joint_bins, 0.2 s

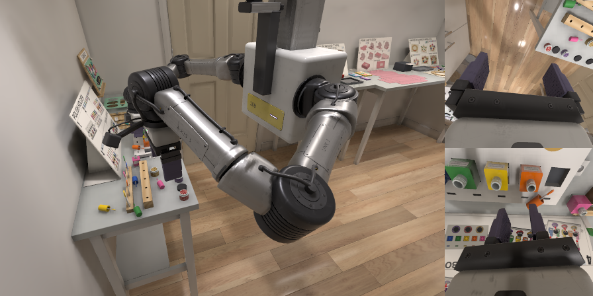R joints 71 71 -84 108 76 -73 31, 485 -409 85, 16 2 -99, -12 99 0, 34. L joints 81 35 -60 106 89 -115 69, 494 165 285, 0 0 -100, 0 -100 0, 94. Torso joints 380. Base. Camera 589 615 601, -40 -74 -53, -88 47 0

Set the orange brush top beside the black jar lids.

136 118 120 124 124 118 190 93 128 128 128 128 128 128 128 255 128 128 128 128
